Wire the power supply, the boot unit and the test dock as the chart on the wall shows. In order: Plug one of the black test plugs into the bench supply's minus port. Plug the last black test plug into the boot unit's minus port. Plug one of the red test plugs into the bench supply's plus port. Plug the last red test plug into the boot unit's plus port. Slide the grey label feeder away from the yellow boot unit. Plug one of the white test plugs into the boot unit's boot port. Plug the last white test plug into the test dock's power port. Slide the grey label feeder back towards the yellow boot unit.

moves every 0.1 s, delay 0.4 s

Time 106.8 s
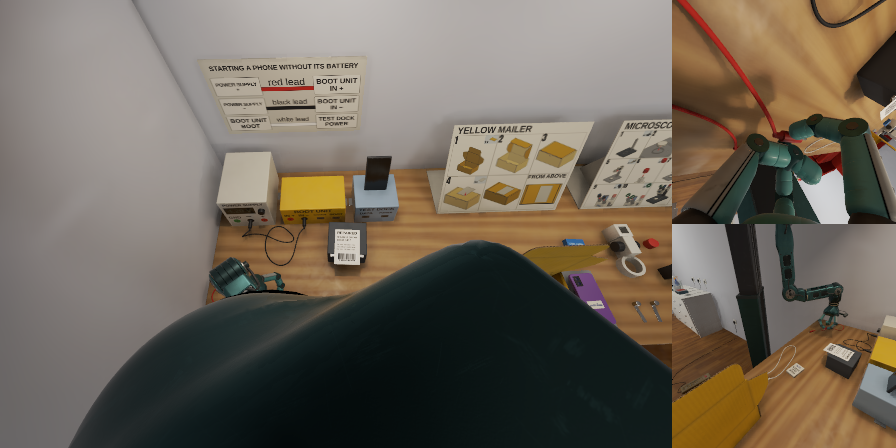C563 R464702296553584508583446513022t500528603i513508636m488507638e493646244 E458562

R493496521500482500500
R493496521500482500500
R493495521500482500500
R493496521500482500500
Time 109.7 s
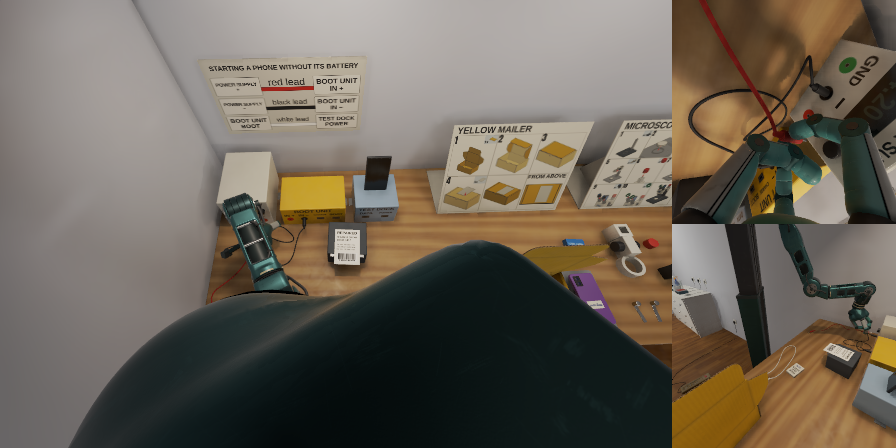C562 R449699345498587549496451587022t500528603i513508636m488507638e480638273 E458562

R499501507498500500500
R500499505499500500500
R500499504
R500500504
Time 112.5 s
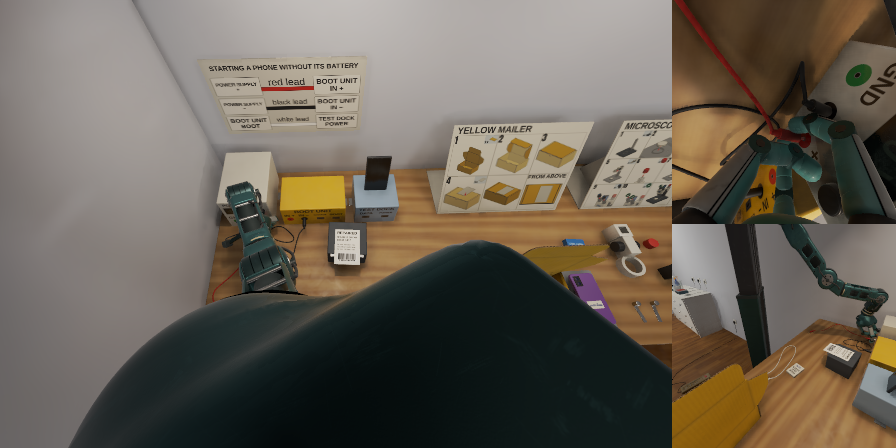C563 R445707353499591541496459591027t500529606i513507649m483510651e473627289 E458562

R500498493516500500500t500500501i501501500
R500499496510500500500
Rt500501502
R500500501501500500500t500501502
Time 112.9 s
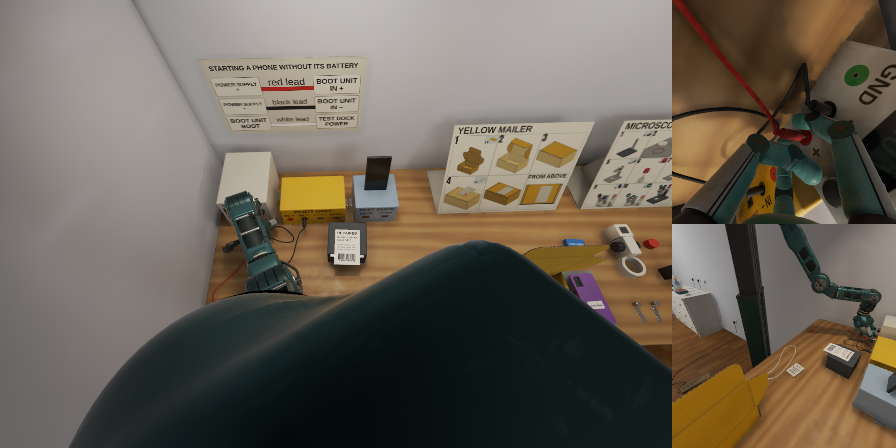C563 R445706352498585553496447585031t500529603i518510653m481511652e476633281 E458562

Rt500501502
hold
Ri493496501m507496501
Ri486492493m514492493
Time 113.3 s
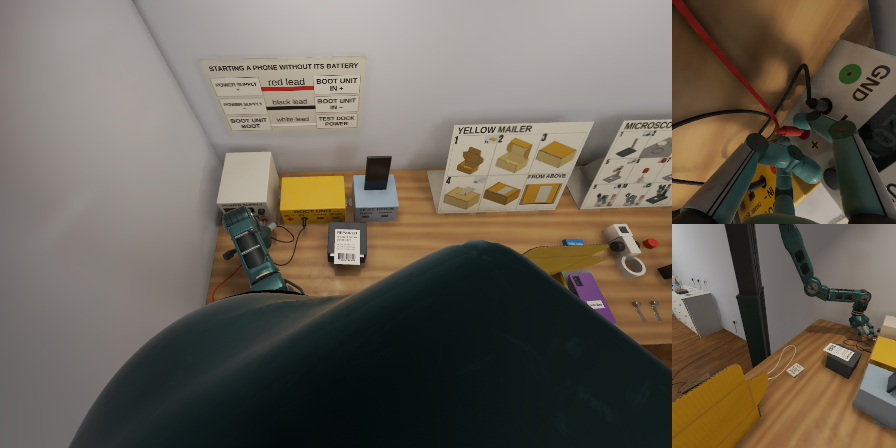C562 R445706351498578563497437578031t500529605i518511653m481511652e479638273 E458562

Ri486492493m514492493
Ri486492492m514492492
Ri487492492m513492492
hold
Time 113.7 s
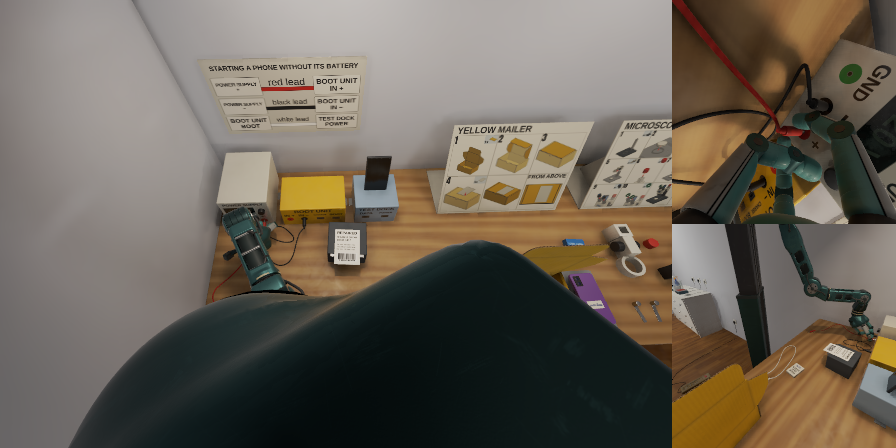C562 R445706351498578563496437578028t500530607i516509653m484509653e479638272 E458562

hold
Rt500499498
Rt500499497
hold
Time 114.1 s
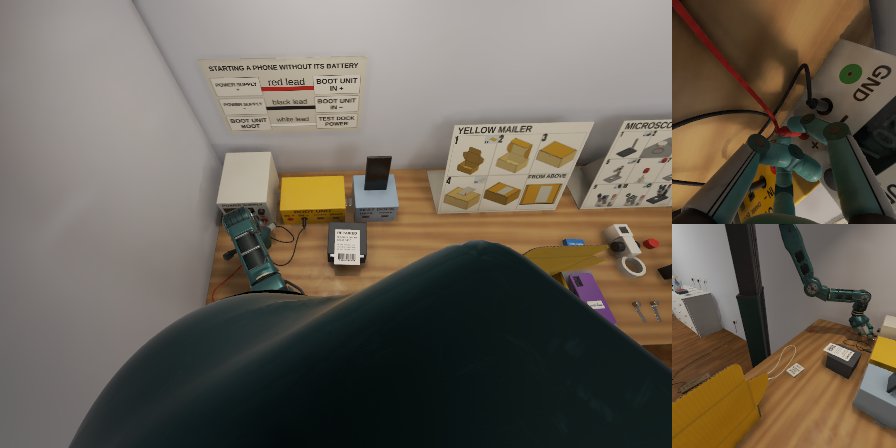C563 R445706351498578563497437578022t500530607i512507651m488507650e479638272 E458562

hold
R500499500
R500498501
R500498502
R499499504
R499500505
R500499506
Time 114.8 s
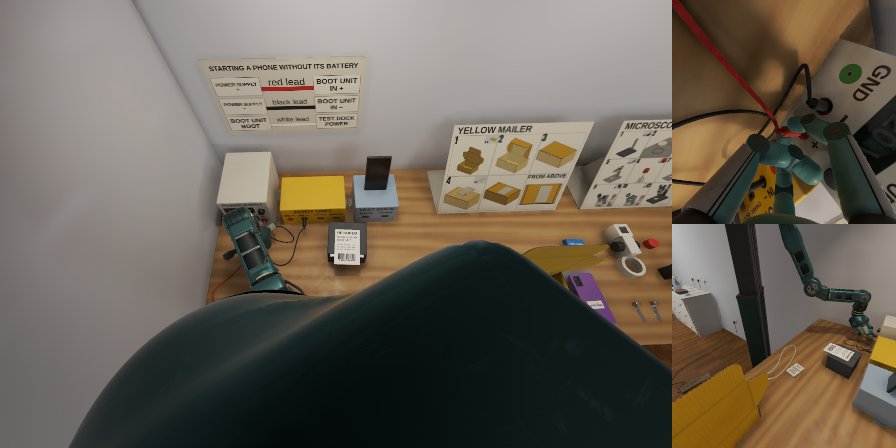C563 R445706351498578563496437578021t500529604i512507651m488507650e479638272 E458562

R500499506
R500500506
R499499507
R499499508
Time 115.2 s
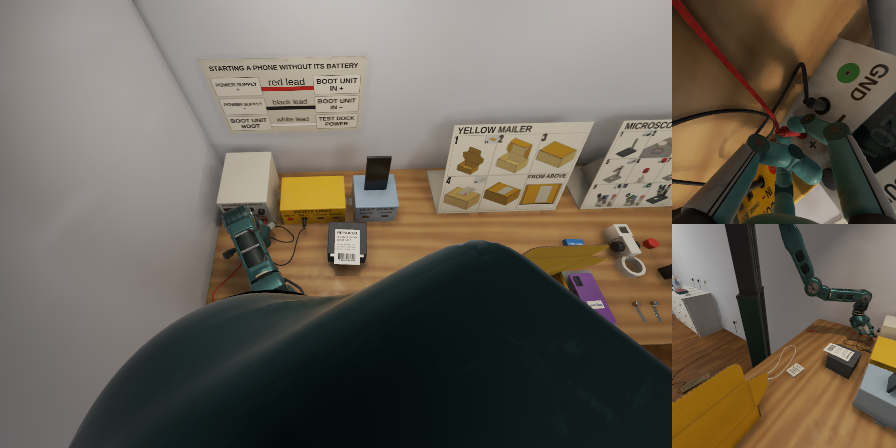C562 R445705352498578563496437578020t500529604i512507651m489507650e478637273 E458562

R500499509
R499499510
Rt500500501
Rt500500502
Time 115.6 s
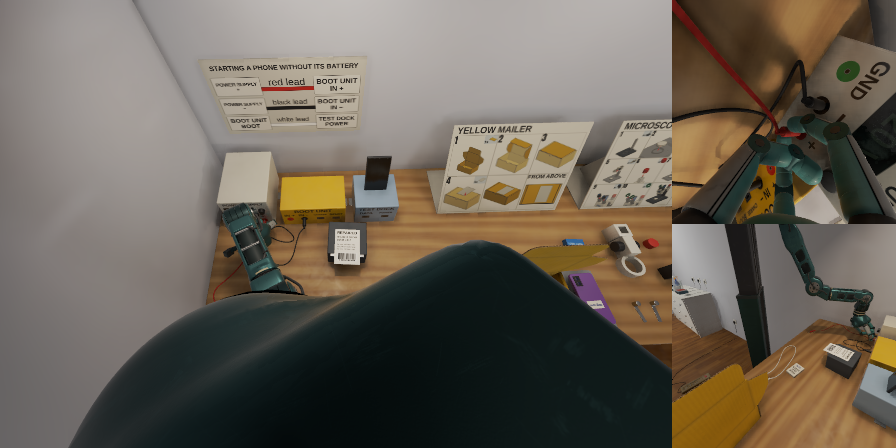C562 R445705353498578562496437578020t500529604i512507650m489507650e478637275 E458562

hold
hold
Rt500500498
hold
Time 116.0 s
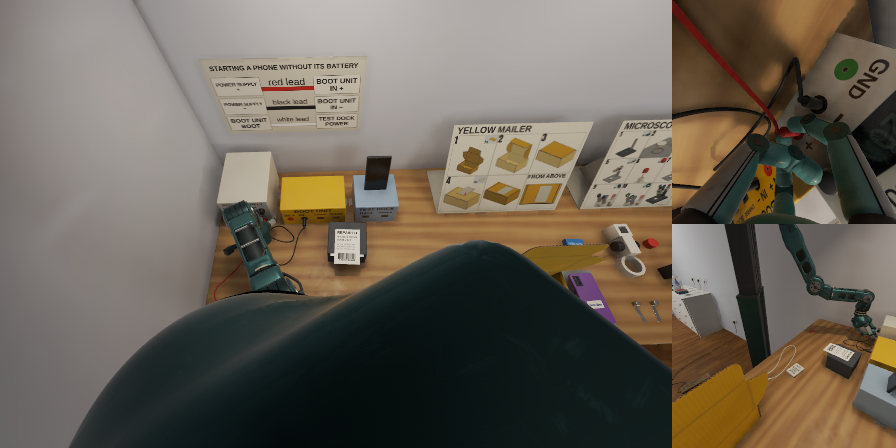C562 R445705355498578562496438578020t500529604i512507650m489506650e477636276 E458562

hold
R500500501
R500499496
R501500496
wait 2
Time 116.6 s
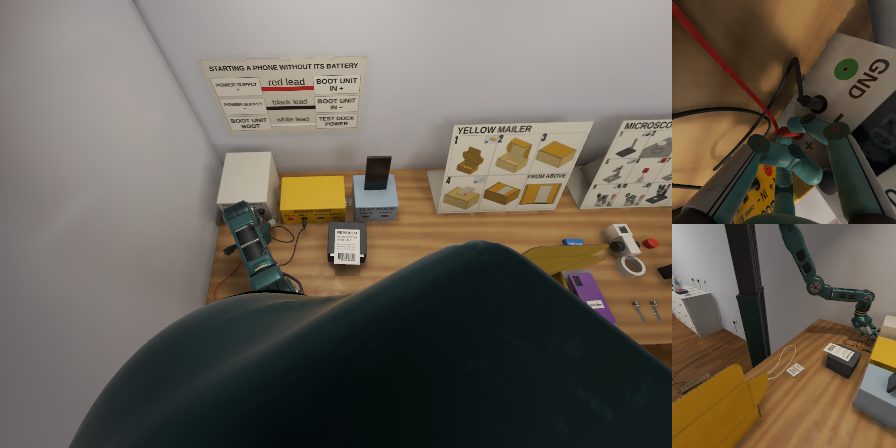C562 R445705355498578562496438578020t500529603i512507650m489506650e477636276 E458562

R500500497
hold
hold
Rt500500499i506504499m494504499
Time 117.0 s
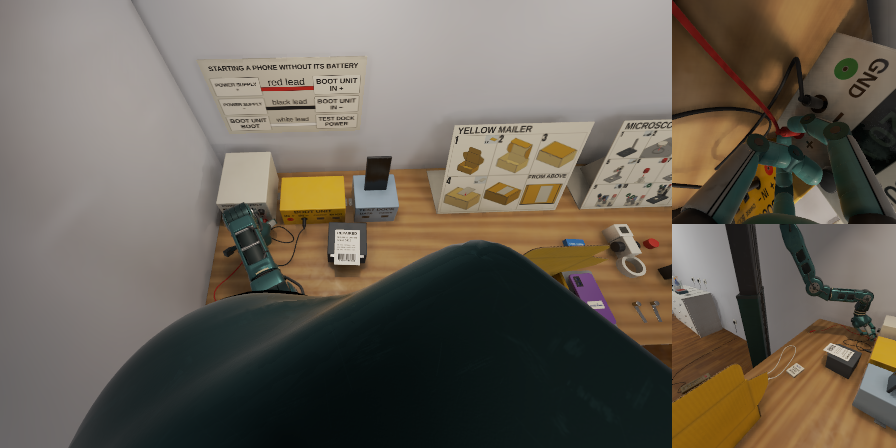C563 R445705353497578563497437577021t500529603i512507651m488507650e478637274 E458562

hold
Ri506504499m494504499
Rt500500501i508505501m492505501
Ri504502502m496502502
Rt500500502i501500502m499500503
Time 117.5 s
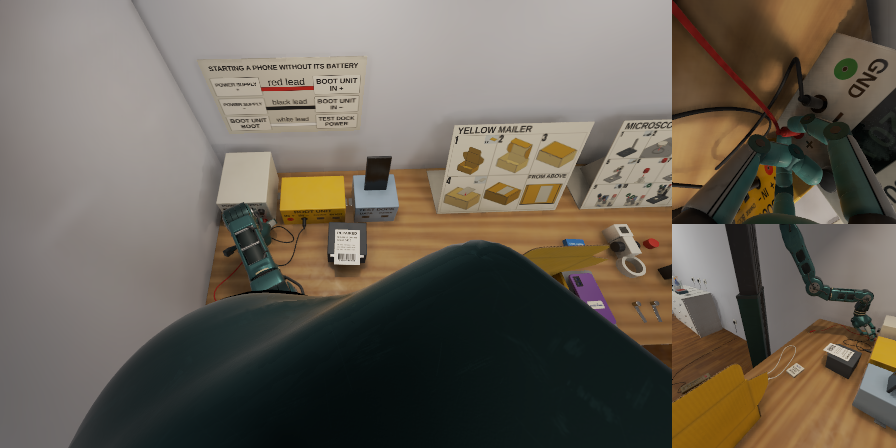C563 R445705353498578563497437577022t500529603i513507651m488507650e478637274 E458562

Rt500500502i498499502
Rt500501502m502499501
Rt500501502
hold
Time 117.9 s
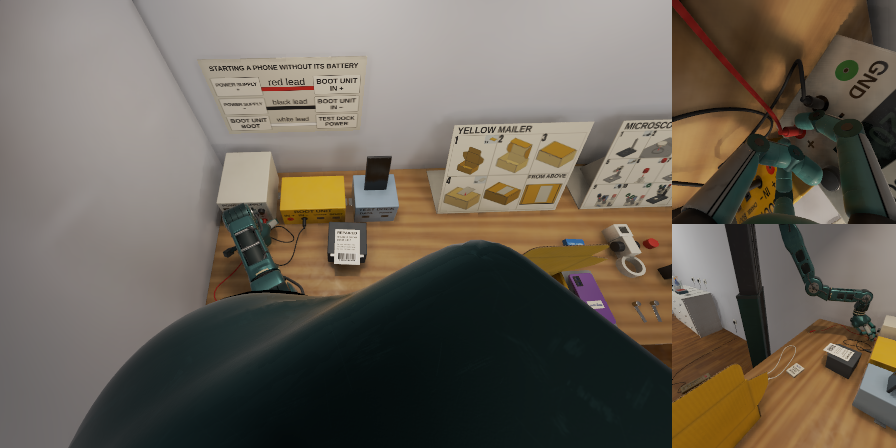C562 R445705353498578563497437578035t500529603i521512650m479512650e478637274 E458562

hold
R500494497500506500500t500477520i514508493m486508493
R500487493500513500500t500451530i510505485m490505485
R500482486499516500500i507504485m493504486
R502480480499517500500i498499491m502499491
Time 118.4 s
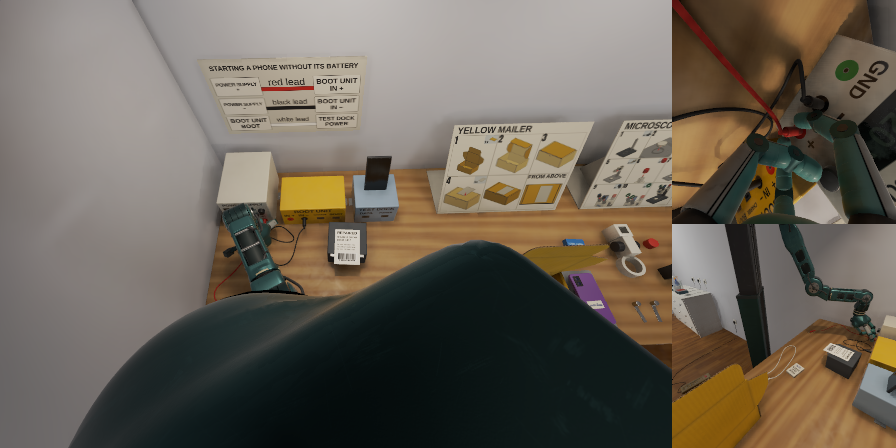C562 R445705353498578563497437578033t500530606i519511652m481511652e478637274 E458562

R504481476499518500500i493496497m507496497
R506483475500518500500i490494499m509495499
R507485475500518500500t500501499i499499498m502499498
R506487474499518500500t500506497i496498496m504498496
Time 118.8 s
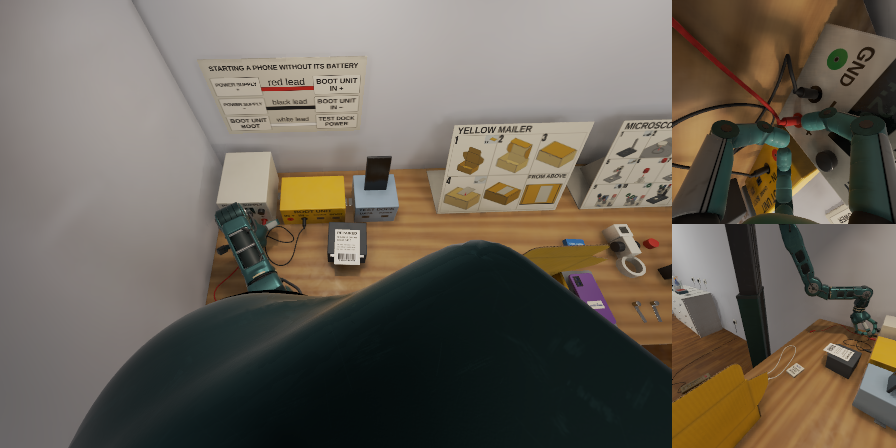C563 R446700350507578562509438578032t500490634i527516640m473516639e478638272 E458562

R506488473499518500500t500500501i497498500m504498500
R506490471499518500500t500500499i494497499m505497499
R506491471500518501500t500504497i489494495m510494495
R506493472500519501500t500498501i499500502m501500502
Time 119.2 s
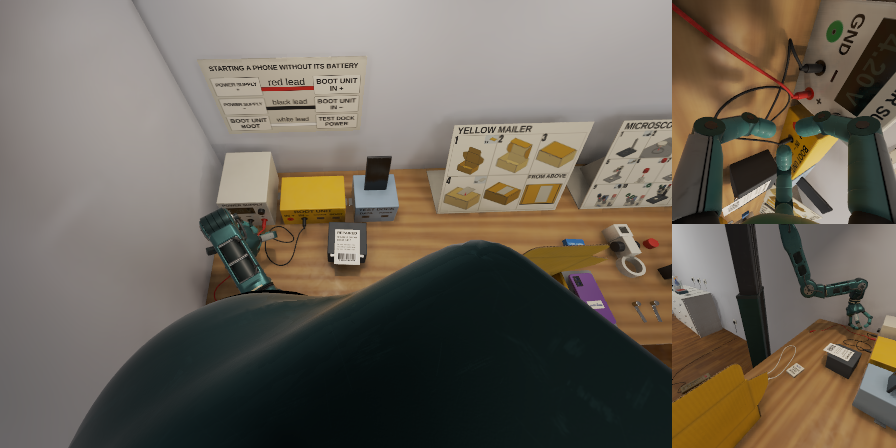C563 R448692339524578557530438573027t500481636i520511636m480512636e479640265 E458562

R507495472499519500500t500501500i499499500m501499500
R507497473499518500500t500496503i504503504m496502504
R507498473499518500500
R507499472499518500500
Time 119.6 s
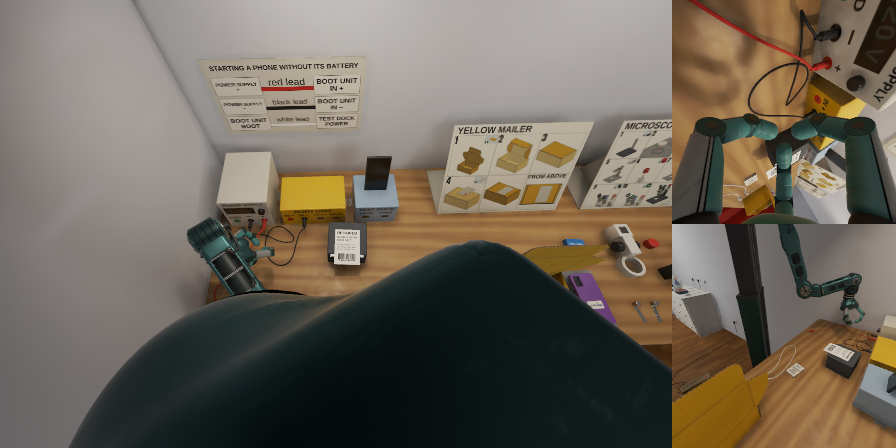C563 R452688326537579548549439562017t500484634i514508634m485509633e481642259 E458562

R508501471500518500500
R509503471500518501500t500499500
R508506471500518501500
R507508471500518500500
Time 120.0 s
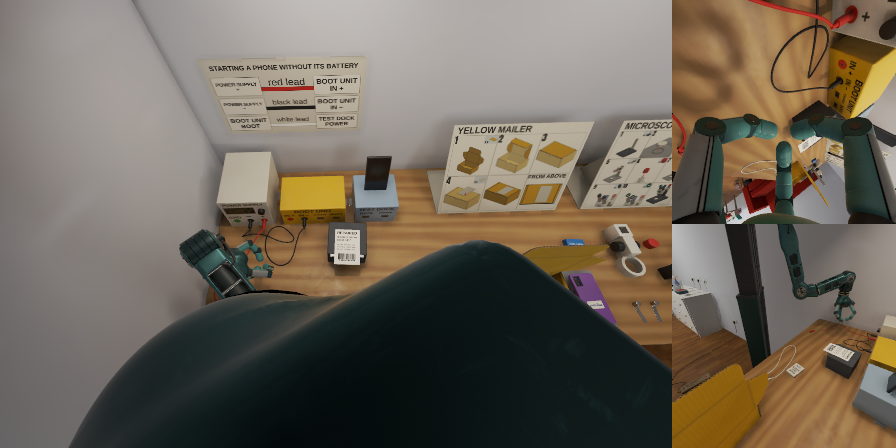C563 R455686313549580535565440547019t500482636i515509636m485509636e483644255 E458562

R508509472499518500500
R509509473499518501500
R508511473500518501500
R507513473500518501500
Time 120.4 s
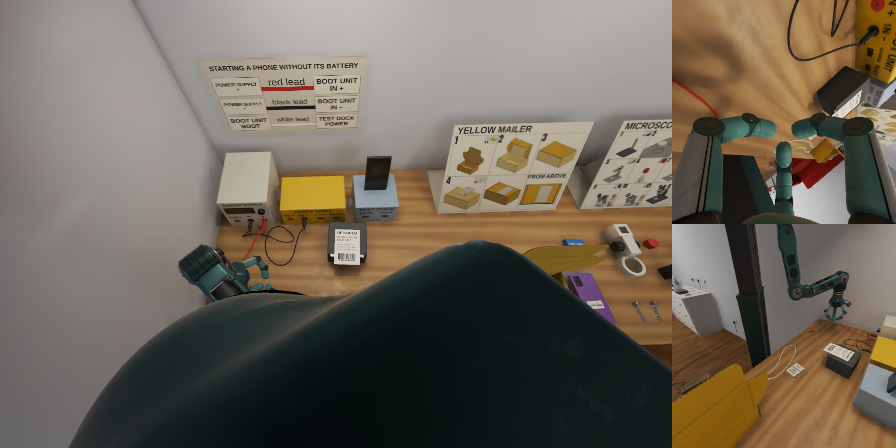C562 R459687300556581520576441527021t500481637i516509636m484509636e487645249 E458562

R507514474500518501500
R507516475500518501500
R507517479500518500500
R506516483500517500500
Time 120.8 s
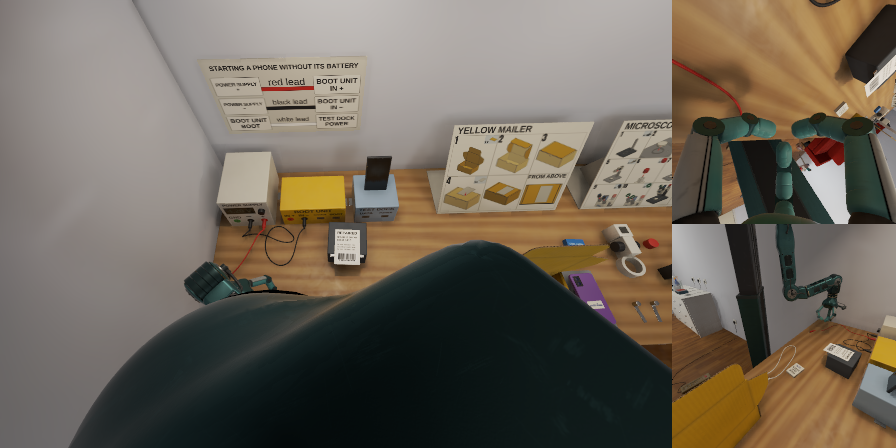C563 R462692287559581504581441506021t500481637i516509636m484509636e493646244 E458562

R503513489500514501500
R502509495500510501500
R501505498500505500500
R500502499500502500500
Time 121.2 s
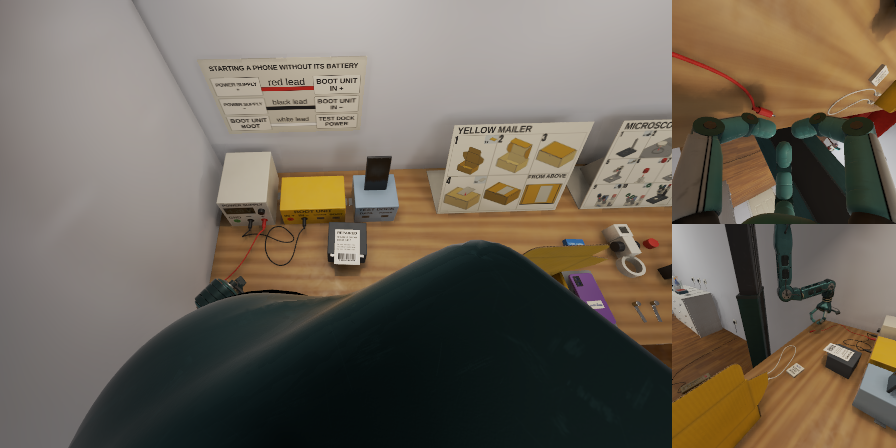C562 R465698276557581488580442483021t500481637i516509636m484509636e499646239 E458562

hold
hold
Rt500504506
Rt500506507
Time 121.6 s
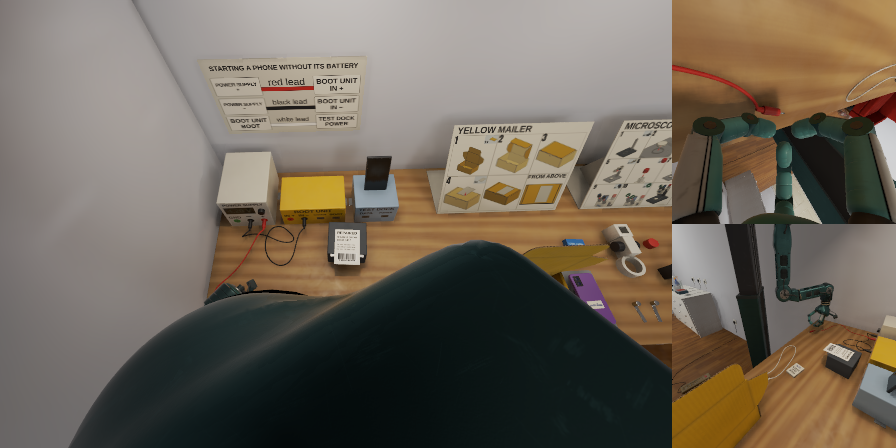C563 R466703272554582479576442471021t500481637i516509636m484509636e500646238 E458562

Rt500511501
Rt500518490
Rt500518490
Rt500517488
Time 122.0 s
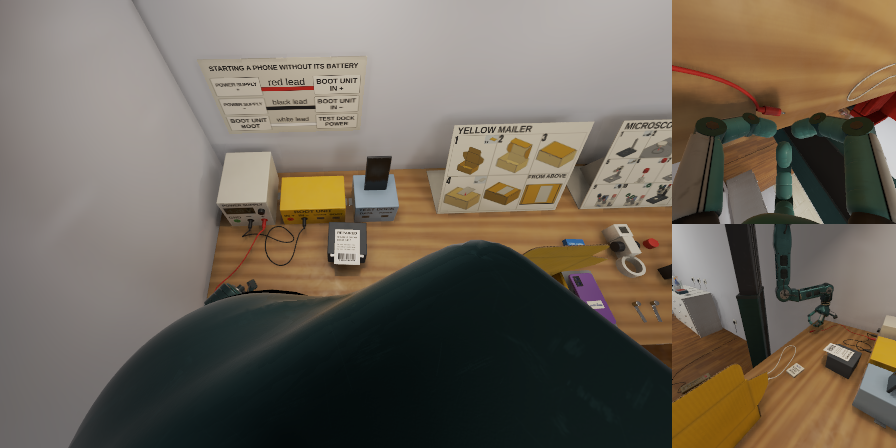C563 R466703272554582479576442470020t500483640i516509636m484509636e500646238 E458562

Rt500516487
Rt500515486
Rt500513486
Rt500512487
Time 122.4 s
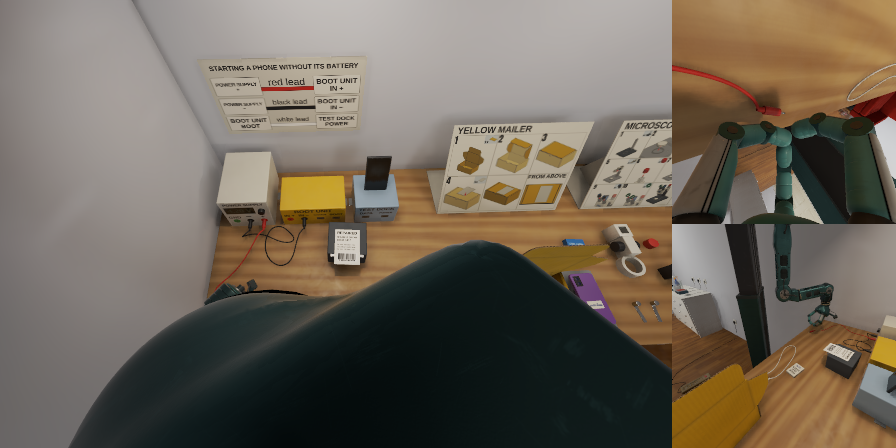C563 R466703272554582479576442470010t500503633i516509636m484509636e500646238 E458562

Rt500510488
hold
R500501500
R500507500500500501500
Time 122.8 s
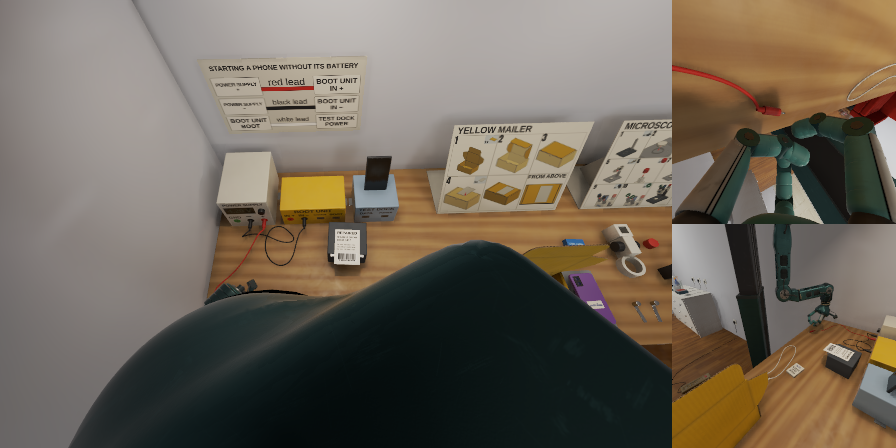C563 R466703272554582479576442470022t500521616i516509636m484509636e500646238 E458562

R499515500
R499521499501501501500
R498523499
R499519499501500502500t500500497
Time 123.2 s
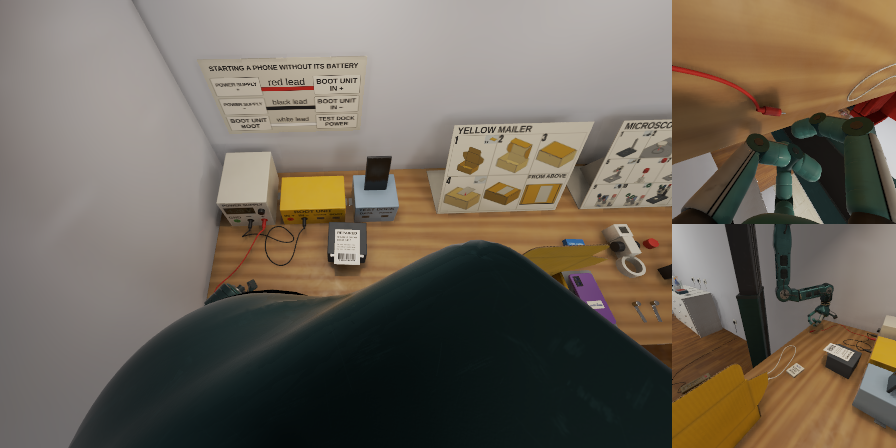C563 R466703272553582479576443470028t500529606i516509636m484509636e500646238 E458562

R499512500t500499497
R501508499
R500505500
R500503500
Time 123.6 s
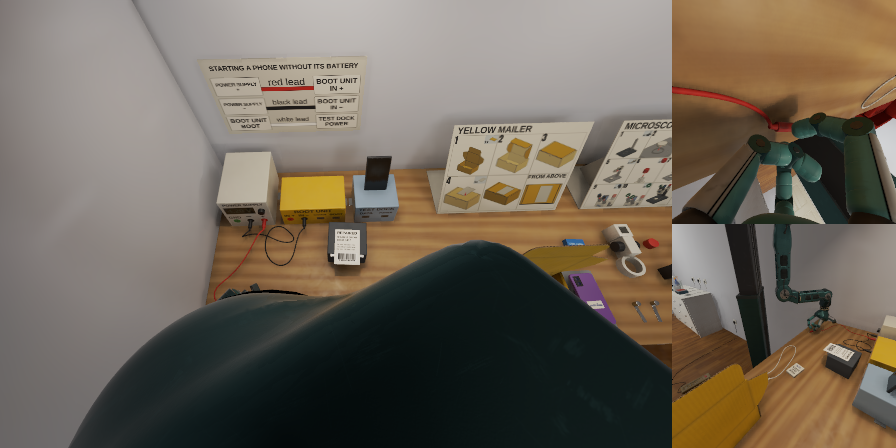C563 R466712272552583479577444469028t500529606i516509636m484509636e500646238 E458562

Rt500501501
hold
Rt500501502
Rt500500502i494496501m506496501
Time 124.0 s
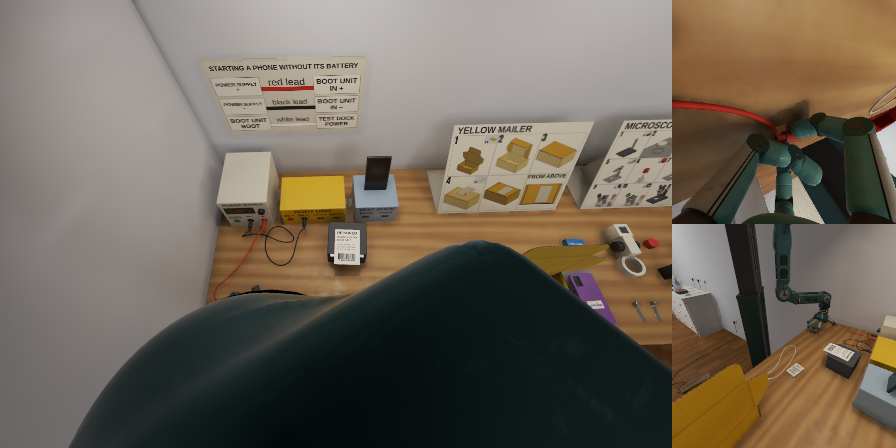C562 R466716272551583480577445469027t500528603i516509636m484509636e500646238 E458562

hold
Rt500499498i494496502m511494492
Ri491495495
Ri489494491
hold
Rm508496494
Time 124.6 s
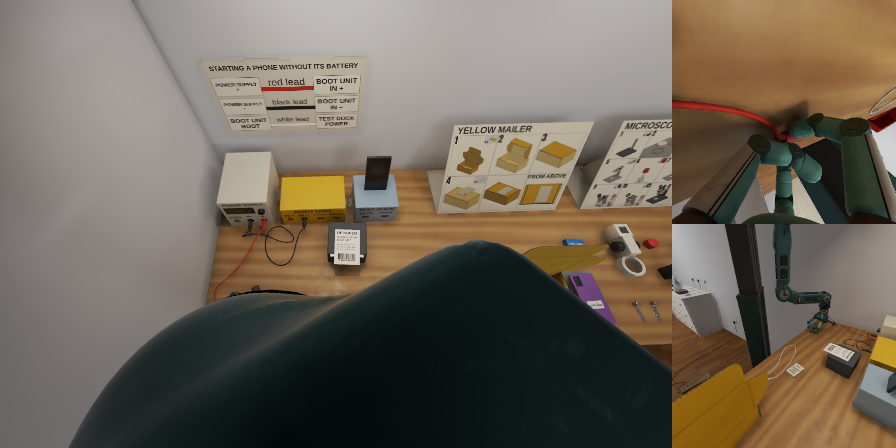C562 R465715272551583480578445469023t500529606i513508637m487508637e500646238 E458562

hold
Rt500501501
Rt500501502
hold
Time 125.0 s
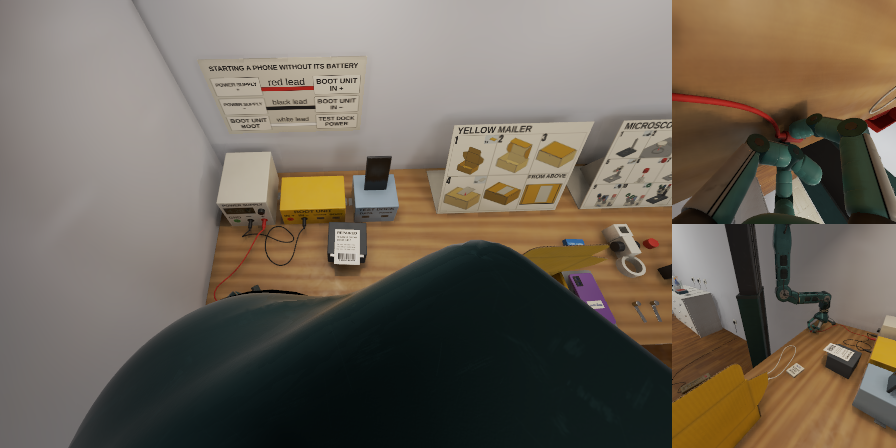C562 R466715272551583480578445469023t500528603i513508637m487508635e500646238 E458562

hold
R500498500
R500495500
R500490500
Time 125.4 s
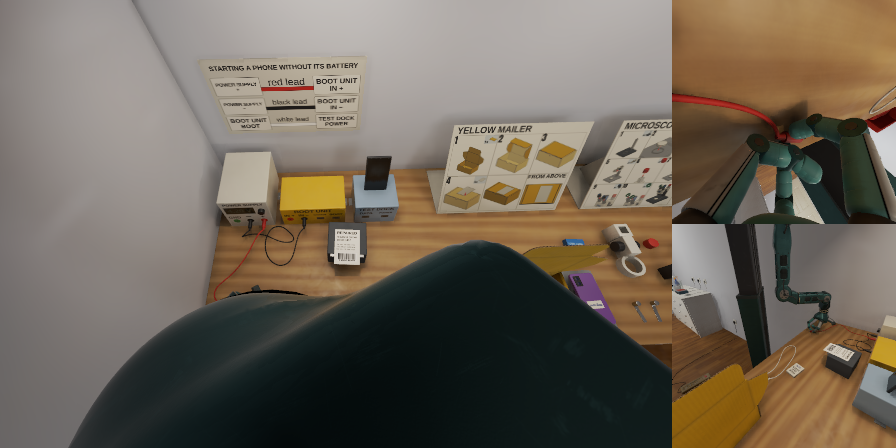C562 R466715272551583480578445469023t500529605i513508637m487508635e500646238 E458562

R500485501
R500485503500494500500
R500488506500488500500
R500489512499484499500
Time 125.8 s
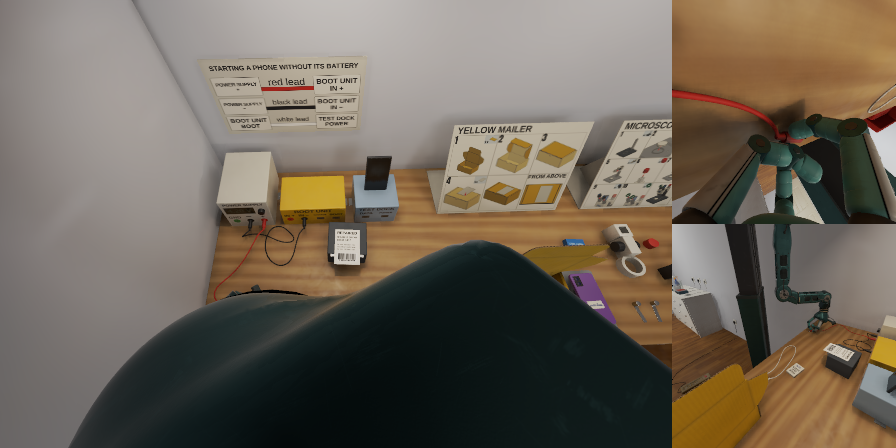C563 R466714272551584480578445469023t500529605i513508637m487508635e501646237 E458562

R500488519500482500500
R501489523500482500500
R502491523500482500500
R502492523500482500500
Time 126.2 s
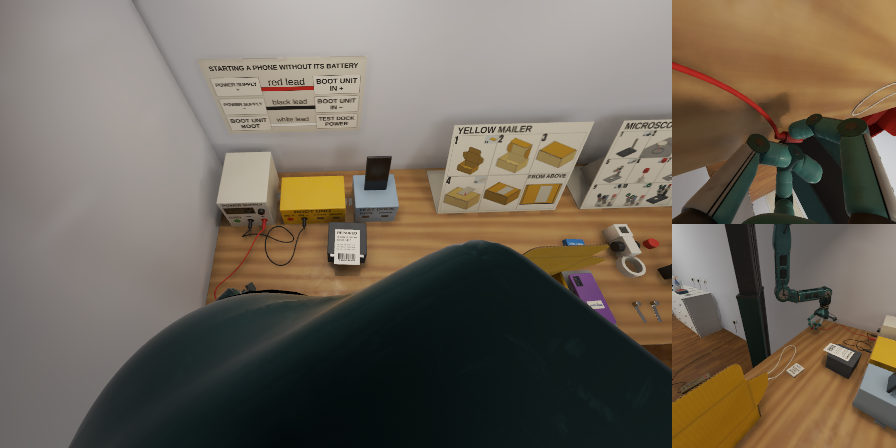C562 R466708274553584486581445479023t500529605i513508637m487508635e501646237 E458562

R503492523500482499500
R503493523500482499500
R502494523500482500500
R502495524500482500500
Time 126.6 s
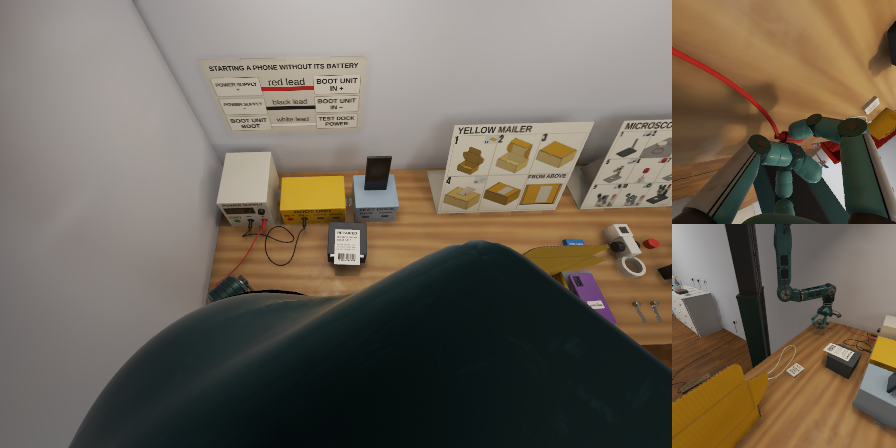C563 R466703284555584501584445502023t500529605i513508637m487508635e499646239 E458562

R503495524500482500500t500500499
R503495524500482500500t500499500
R503496524500482500500t500500501
R503497523500482500500
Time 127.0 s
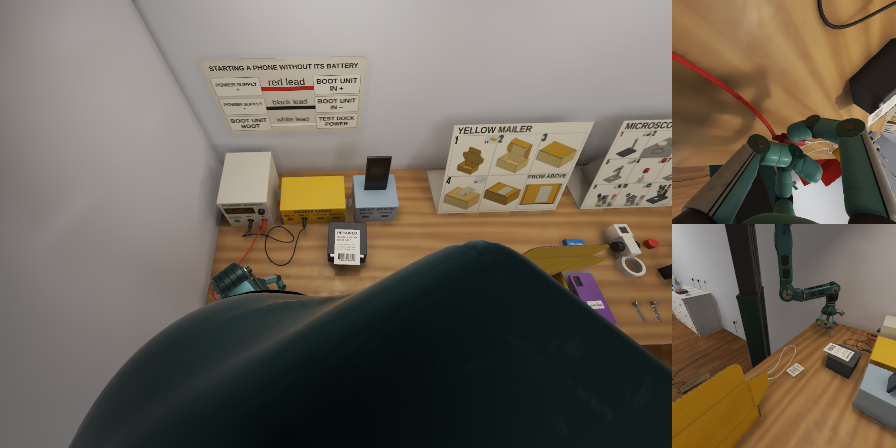C563 R467700295552584516580445525022t500529605i511506636m487508635e496646241 E458562

R502496523501482500500
R502495524501482500500t500500498
R502495525500482499500
R502496525500482499500
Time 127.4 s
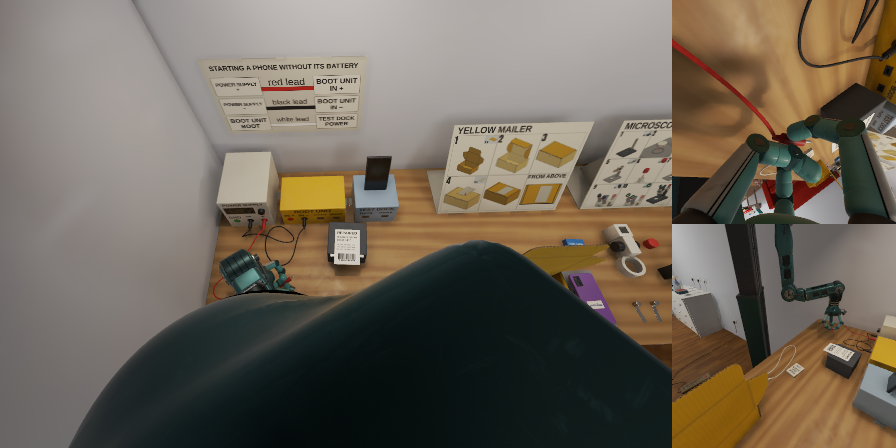C563 R469699306546584529570445546022t500529606i511506636m487508635e494646244 E458562

R502496525500482500500
R503496525500482500500
R503496526500482500500
R504497525500482500500
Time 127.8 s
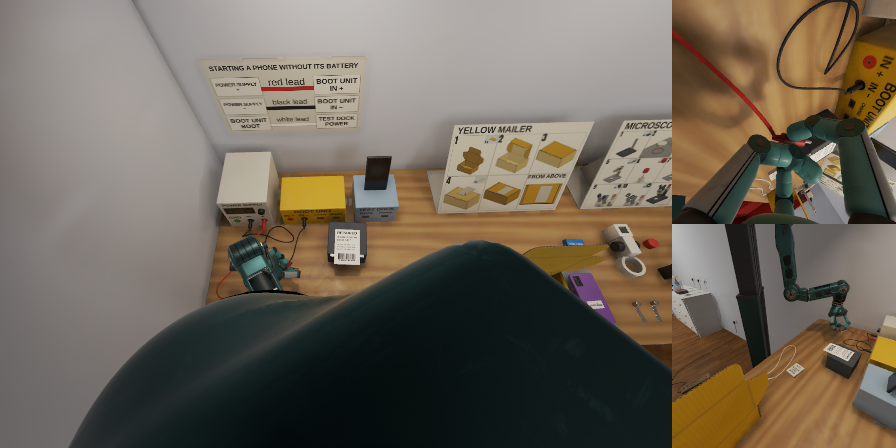C562 R469697317536584541555445563022t500529604i511506636m487508635e492646248 E458562

R503497525500482500500
R502497524500482500500
R502497524500482500500
R502498523500482499500
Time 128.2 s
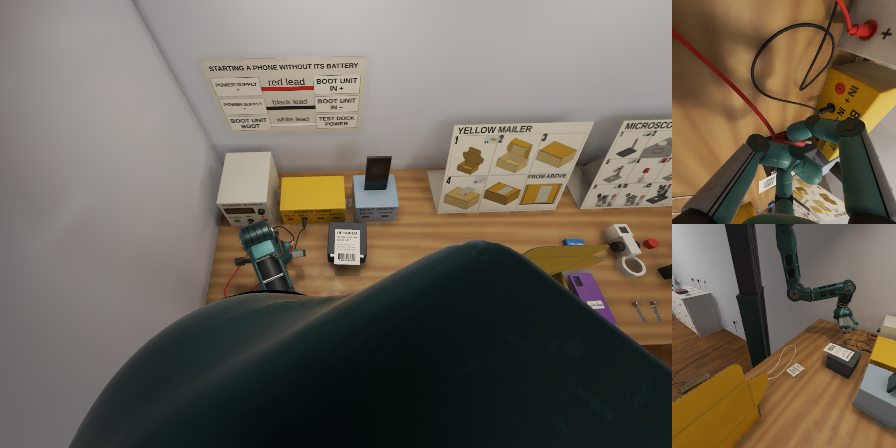C562 R470695329523584549536445576022t500529604i511506636m487508635e491645253 E458562

R502500520500482499500
R502500514500485500500
R501500509500490500500
R500500504500495500500
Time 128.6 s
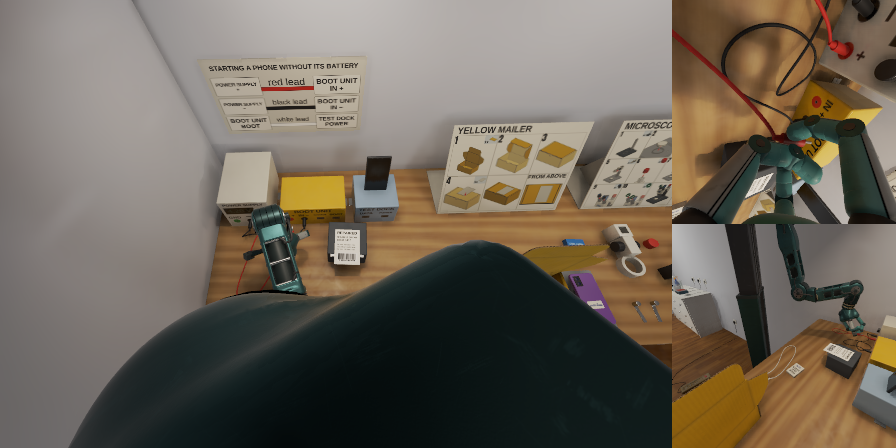C563 R471694340509584554513446583021t500529604i511506636m487508635e490643260 E458562

hold
hold
R499506501497502500500
R497513502494503500500
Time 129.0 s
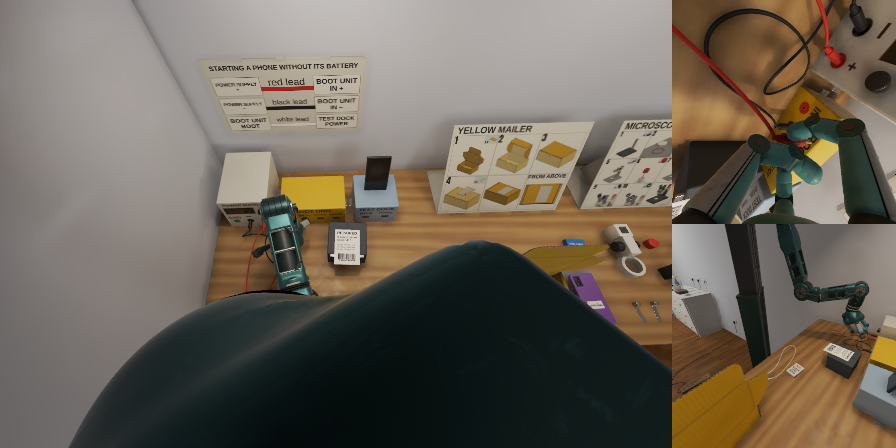C563 R471694345498584554497446584022t500529604i511506636m487508635e490642265 E458562

R495518503492504500500
R493521504491504501500
R492522508491504501500
R492519511491505501500
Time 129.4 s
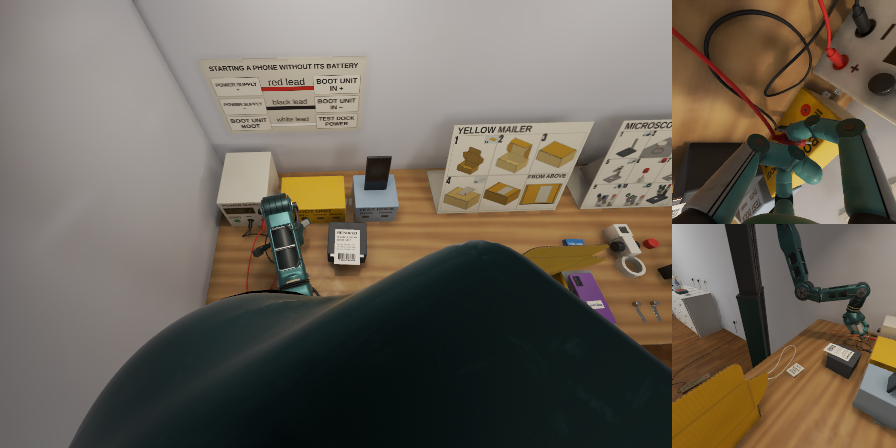C562 R471696346499586552498448586021t500529604i511506636m487508635e489642267 E458562

R494512511493504501500
R497505509495502501500
R499501505
R500500501499500500500
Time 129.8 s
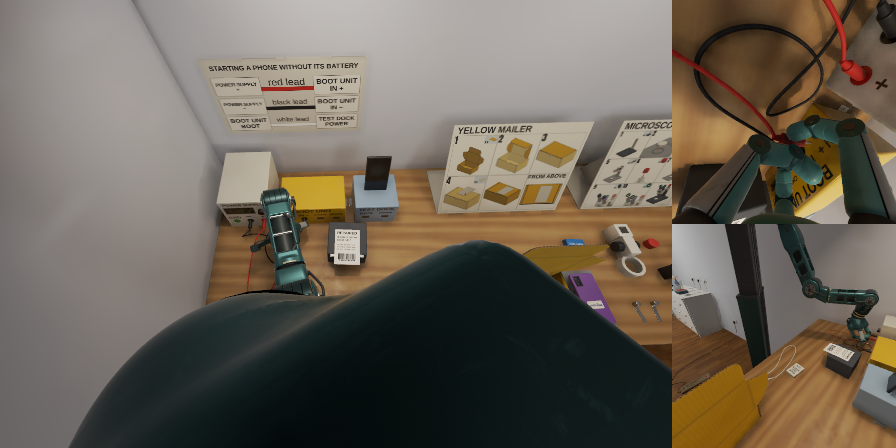C563 R468706348501592540504460592021t500529604i511506636m487508635e486637277 E458562

hold
hold
R500499502498501500500
R500499503497502500500
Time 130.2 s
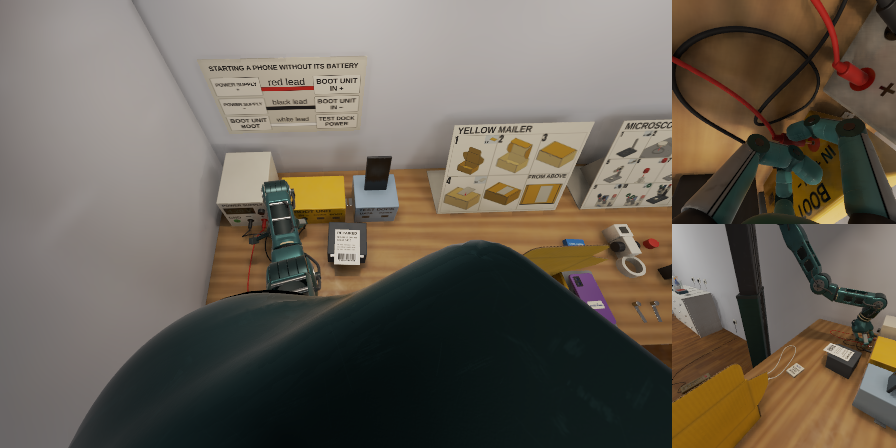C563 R467708351501594534507466594022t500529604i511506636m487508635e484632286 E458562

R500499505
R500500505499500500500
R500500504
R500500503
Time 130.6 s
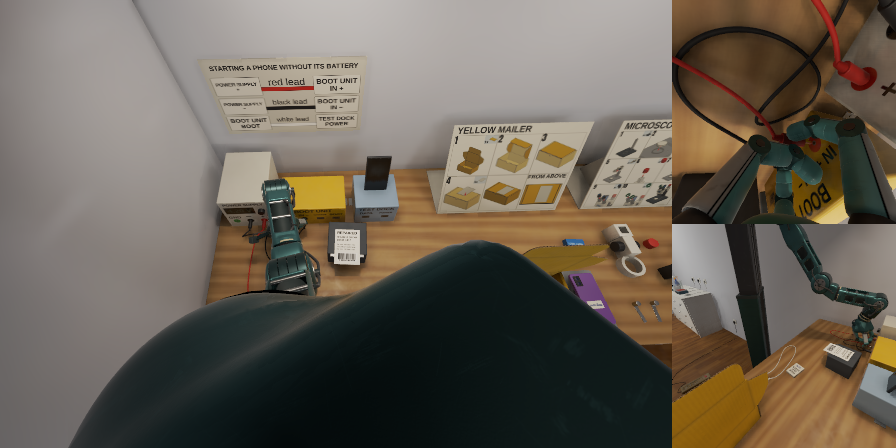C562 R467708352502595532508468594021t500529604i511506636m487508635e484631288 E458562

R500500504
R500499504
hold
hold
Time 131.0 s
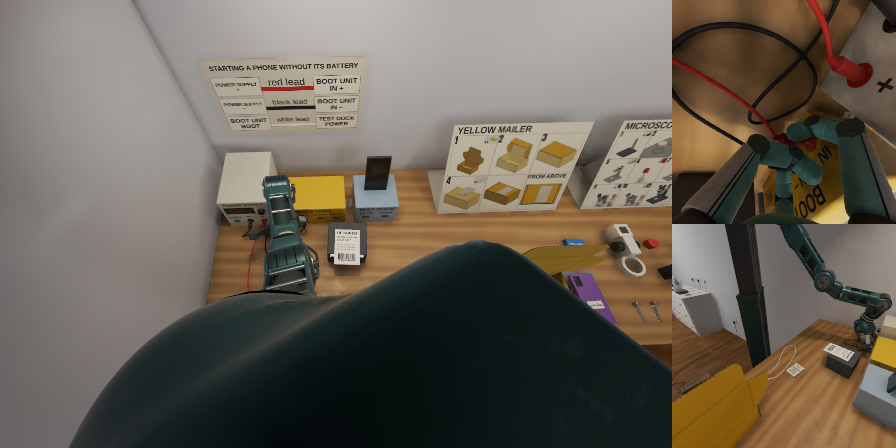C563 R467708353502595530508470595021t500529604i511506635m487508635e483628291 E458562

hold
Rt500499499i510506505m491505503
Ri512507507m490506506
Rm494503505
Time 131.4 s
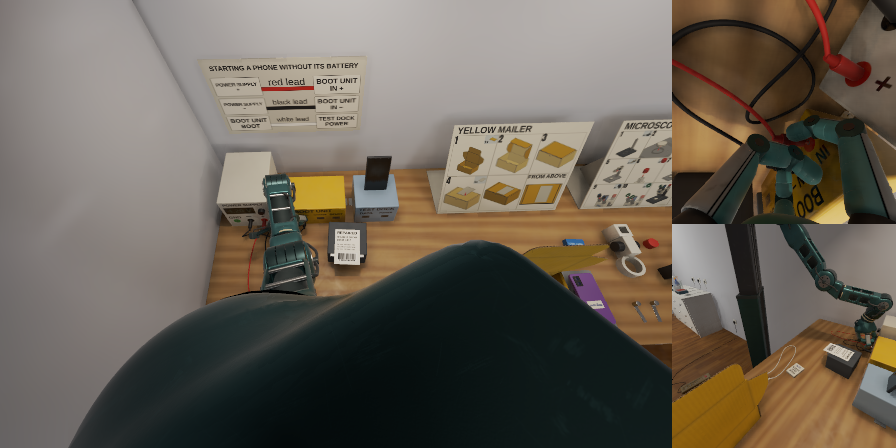C562 R467708354502595530508470595021t500529604i511506635m487508635e483627292 E458562

Ri502501504m502499503
Ri497498503m506497502
Rt500501501i494496502m506496502
R500501500i495497502m506497502
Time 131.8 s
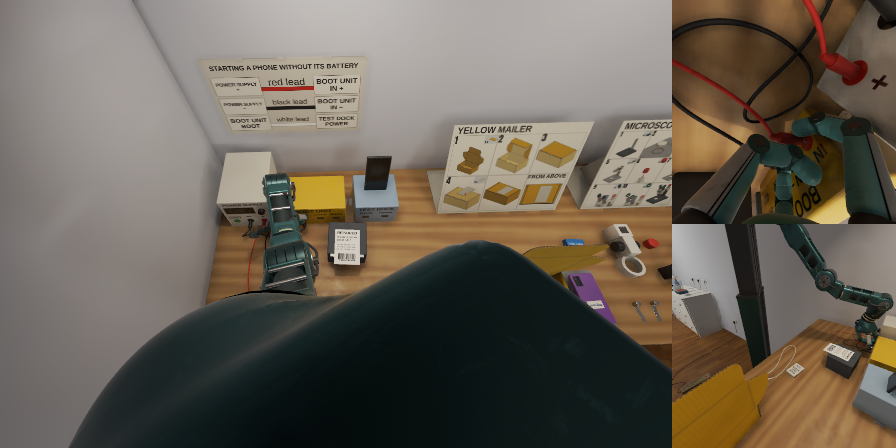C562 R467708354502595531508469595030t500528603i518510640m482511638e483627293 E458562

Rt500501502i500500503m500500503
Rt500501502i504502504m497502504
Rt500500501m494504505
Rt500499498i502501503m496502504
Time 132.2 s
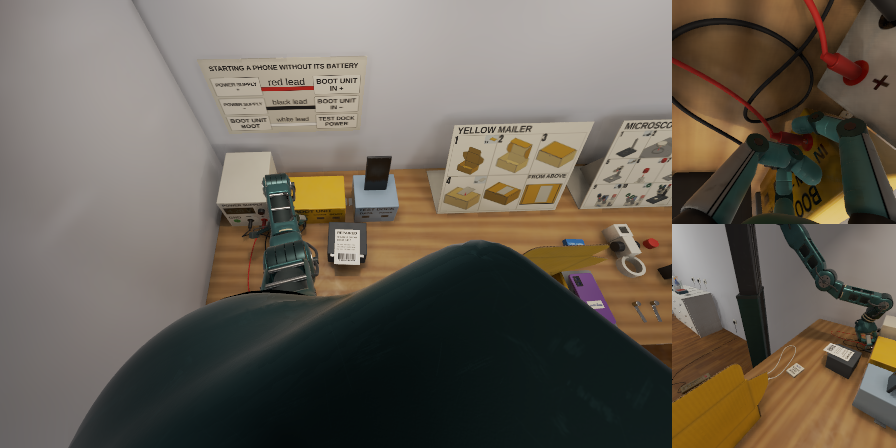C563 R467708354502595531508469595025t500529603i515509644m486508641e483627292 E458562

Rm499501503
R501500500501500500500i500500502m501500503
R501500498507498500500
R501499496513496500500m500500503
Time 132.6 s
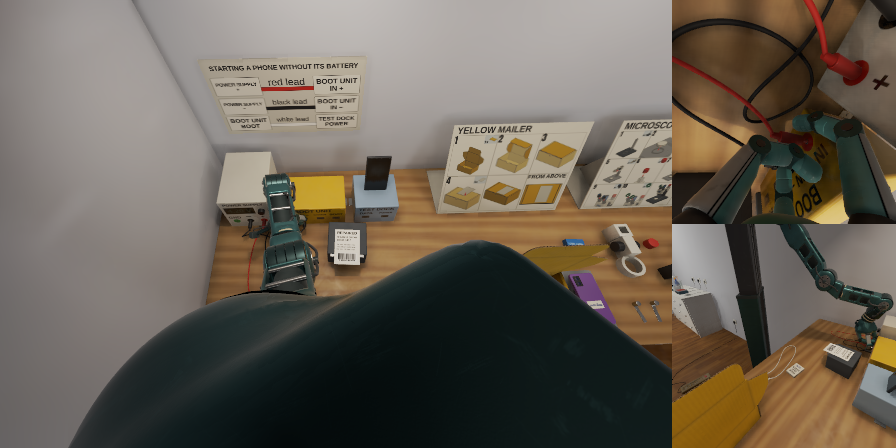C562 R467708354502595531508469595029t500529605i518510648m484509646e483627293 E458562

R501498495516495499500t500500501m498501503
R501497495516494499500i499500501m498501502
R500498496516494499500t500501502
R500499497515495499500t500501502i499499501
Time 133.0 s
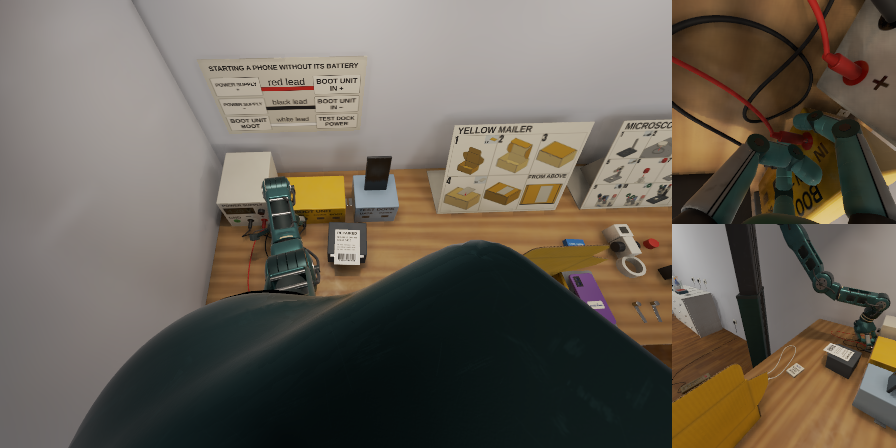C563 R467708353501593537506463593029t500528603i518511650m484509649e484630289 E458562

R500499498510497500500t500501502i499499501m500500501
hold
R500500500
hold
